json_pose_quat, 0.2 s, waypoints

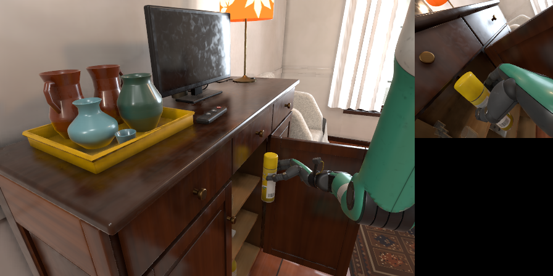R 414 -463 773, 90 26 -34, 28 -96 0, 50, tips 22 21 153, 29 91 155, 5 92 155. Camera 179 407 1312, 49 -78 -39, -86 -51 -4
{"arm": {"position": [0.414, -0.463, 0.773], "rotation": [0.079, -0.811, -0.115, -0.568], "gripper": 0.050, "thumb": [0.022, 0.021, 0.153], "index": [0.029, 0.091, 0.155], "middle": [0.005, 0.092, 0.155]}}

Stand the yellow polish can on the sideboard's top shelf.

{"arm": {"position": [0.416, -0.459, 0.759], "rotation": [0.079, -0.813, -0.115, -0.566], "gripper": 0.036, "thumb": [0.025, 0.047, 0.148], "index": [0.030, 0.074, 0.150], "middle": [0.006, 0.082, 0.152]}}
